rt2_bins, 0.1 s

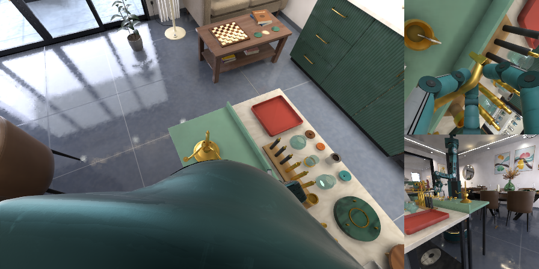R 355 -233 889, 58 -17 -80, 58 -60 55, 13, tips 0 -10 155, 22 13 152, -7 4 153. Base. Camera 91 18 1700, 44 13 -89, 28 -96 0

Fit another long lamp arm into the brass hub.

0 131 129 128 128 128 134 255 128 128 128 128 128 128 128 128 128 128 128 128
